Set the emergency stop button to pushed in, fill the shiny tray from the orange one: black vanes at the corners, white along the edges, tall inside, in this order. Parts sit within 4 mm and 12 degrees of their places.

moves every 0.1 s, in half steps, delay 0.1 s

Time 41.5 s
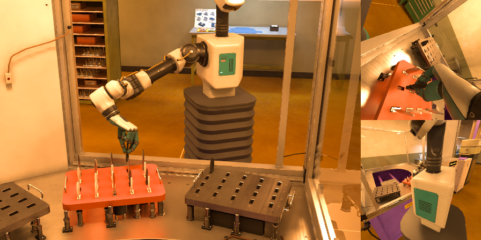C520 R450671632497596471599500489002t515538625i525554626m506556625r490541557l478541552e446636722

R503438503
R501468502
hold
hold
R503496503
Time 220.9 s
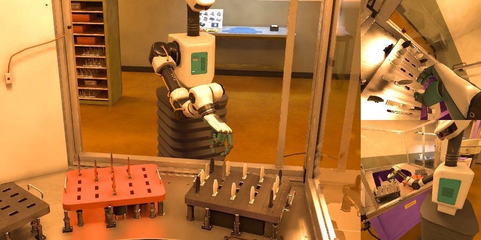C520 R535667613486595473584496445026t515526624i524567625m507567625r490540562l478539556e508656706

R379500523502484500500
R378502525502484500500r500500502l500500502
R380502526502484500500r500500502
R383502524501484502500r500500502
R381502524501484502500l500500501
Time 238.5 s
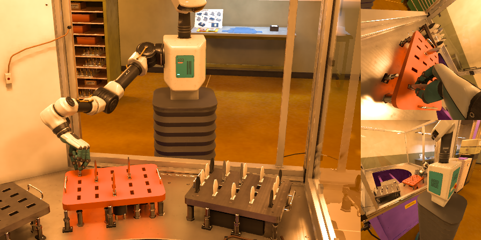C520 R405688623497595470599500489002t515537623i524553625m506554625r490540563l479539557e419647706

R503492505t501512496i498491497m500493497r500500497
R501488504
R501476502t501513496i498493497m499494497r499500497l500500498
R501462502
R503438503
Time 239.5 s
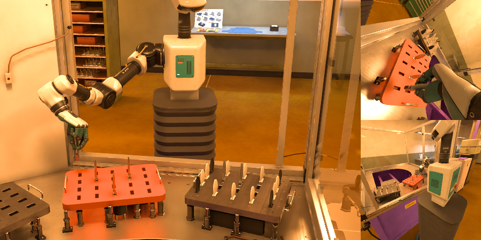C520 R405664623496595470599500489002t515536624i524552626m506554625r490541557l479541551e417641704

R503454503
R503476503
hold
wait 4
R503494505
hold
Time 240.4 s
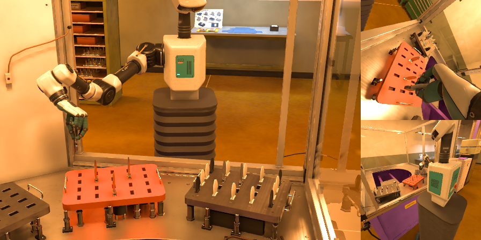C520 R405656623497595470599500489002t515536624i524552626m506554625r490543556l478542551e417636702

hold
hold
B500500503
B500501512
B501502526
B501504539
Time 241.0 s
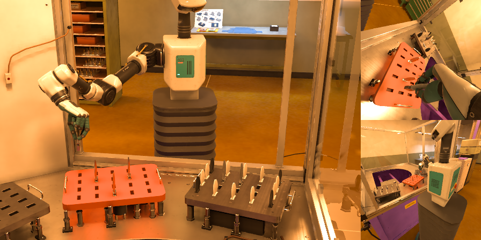C520 R408656621497595470600500491002t515536624i524552626m506554625r490543556l478542551e418636701

B502505551
B502506561
B502506569
B502506574
B502507577
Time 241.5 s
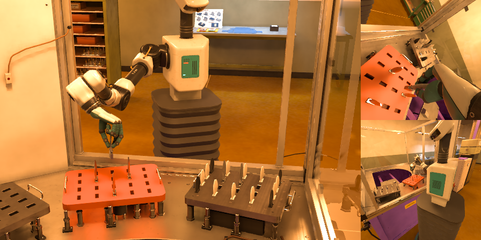C520 R445656603504595471599500512002t515536624i524552626m506554625r490543556l478542551e436636684

B502507578
B502507575
B502506570
B501506561
B501505552
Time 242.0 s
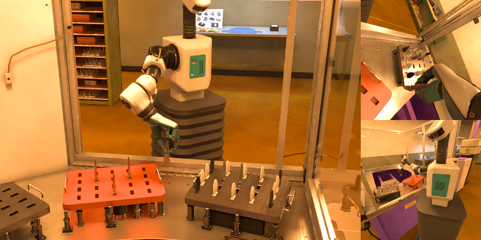C520 R495656591511596473592500538002t515536624i524552626m506554625r490543556l478542551e465636667

B501503539
B501502526
B500501512
hold
hold
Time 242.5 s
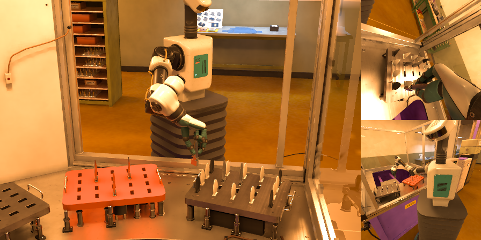C520 R515656590514596474588500548002t515536624i524552626m506554625r490543556l478542551e480636662

hold
hold
hold
R512496503500506500500
R524496504500514500500
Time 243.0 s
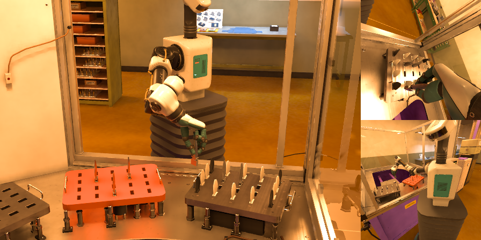C520 R515656591514595474588500548002t515536624i524552626m506554625r490543556l478542551e480636662

R545496503500526500500
R559496503499534498500
R567496503499538498500
R567496503499540498500
R570496501499540498500
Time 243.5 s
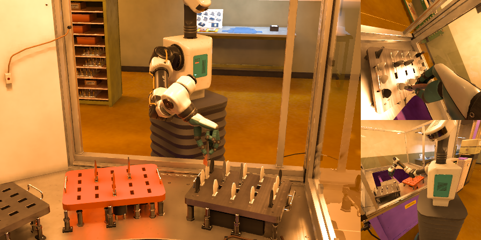C520 R527656590508595471597499524002t515536624i524552626m506554625r490543556l478542551e484642664

R570496499499540498500
R568496499499540498500
R570494499500540498500
R570496501500540500500
R570494501498540500500
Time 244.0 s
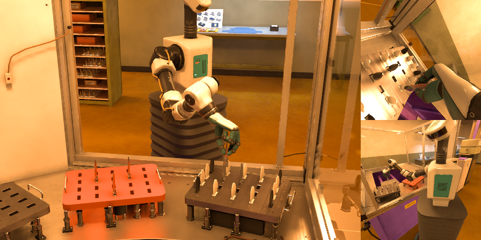C520 R544656589499595470599498490002t515536624i524552626m506554625r490543556l478542551e498647669

R570496501498540500500
R568496499499540498500
R568498499499540498500
R566504500498538500500
R560530501498534500500
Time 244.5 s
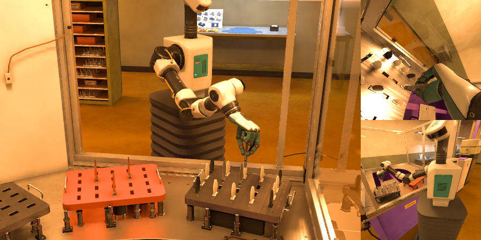C520 R560657588491595472590496457002t515536624i524552626m506554625r490543556l478542551e515647675

R547560502498528500500
R527582501498516500500
R512586503
R501576502500502500500
R499556504
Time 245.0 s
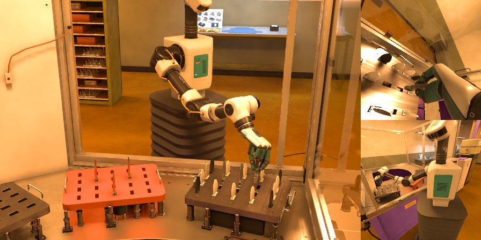C520 R568673588486595473582496443002t515536624i524552626m506554625r490543556l478542551e522650681

R499528504
R501508504
hold
hold
hold
R500502500502502500500
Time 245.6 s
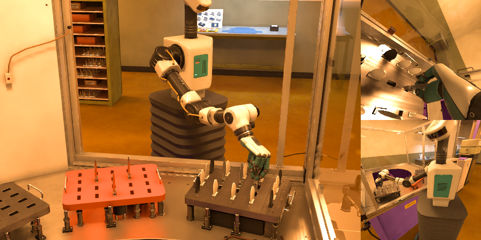C520 R568679588486595473582496443002t515536624i524552626m506554625r490543556l478542551e521652682

R500510498
R500514498502502500500
R500512498
R500508498
R500508500
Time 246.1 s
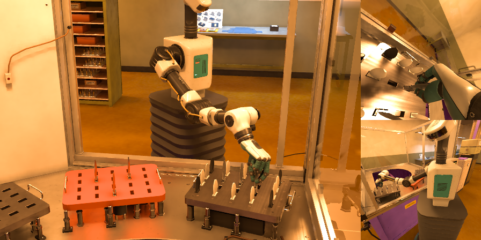C520 R568682587486596475581497442002t515536624i524552626m506554625r490543556l478542551e522651682

R500506502
R501504502
hold
hold
hold
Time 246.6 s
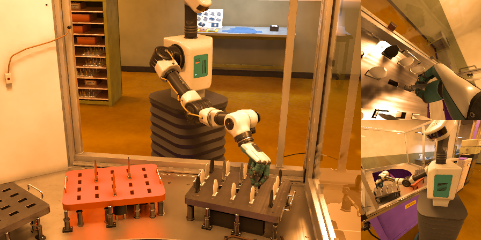C520 R568685586486596475581497442002t515536624i524552626m506554625r490543556l478542551e522651682

R499506504
R499516506
R499520506
R501510504
R501502502
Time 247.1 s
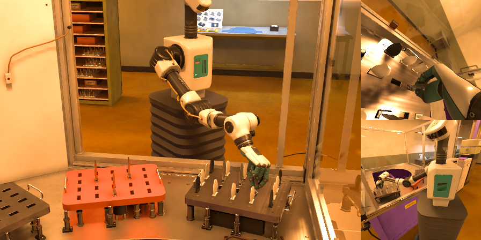C520 R568688586486596475581497442002t515536624i524552626m506554625r490543556l478542551e521652682

hold
hold
hold
R501496502t500507498i499497499m500497499
Rt500499500i500499500m500499500
R503494503t500498500i500502500m500502500
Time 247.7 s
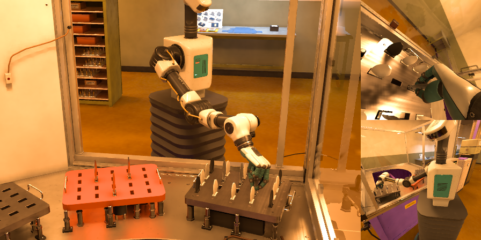C520 R568688586486596475581497442002t515536624i524553626m506554625r490543556l478542551e521652682

R503490503t500496500i500504500m500504500
R501474502t500490500i500515500m500513500r500499502l500499501
R499452504t500490500i500515500m500512500r500497503l500498505
R499420504t500494500i500510500r500498506l500499504
R501398502t500499500m500503500r500499504l501498504
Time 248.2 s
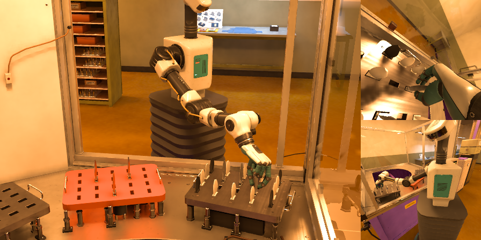C520 R569684586486596475581497442023t515527624i524565626m506565625r490541558l478541552e522651682

R501404502l501499504
R501430504r500500502l501499504
R501464504r500500502
R501482502r500500502
Rr500500502l500500501
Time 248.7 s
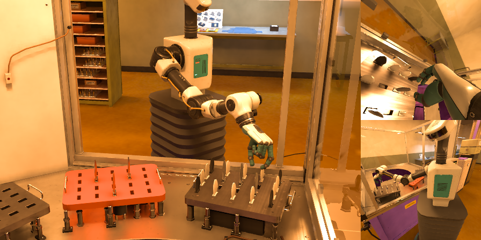C520 R569666586486596475581496442027t515526624i524568626m506567625r490540563l479539558e524645679

R499496504r500500502
Rr500500502
hold
B500500496
B500500484
B500500467
